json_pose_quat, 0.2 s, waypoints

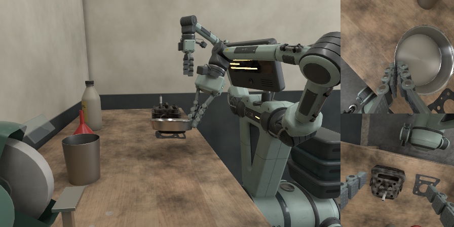R 356 -215 235, 0 0 -100, 0 100 0, 116. L 414 197 116, 45 24 -86, 81 -53 27, 2. Camera 560 894 304, -10 -97 -22, -99 11 -1
{"right": {"position": [0.356, -0.215, 0.235], "rotation": [0.000, 0.000, -1.000, -0.001], "gripper": 0.116}, "left": {"position": [0.414, 0.197, 0.116], "rotation": [0.011, 0.833, 0.486, 0.262], "gripper": 0.002}}

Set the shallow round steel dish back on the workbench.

{"right": {"rotation": [0.000, 0.000, -1.000, 0.000]}, "left": {"position": [0.401, 0.188, 0.070], "rotation": [0.070, 0.819, 0.529, 0.212], "gripper": 0.000}}
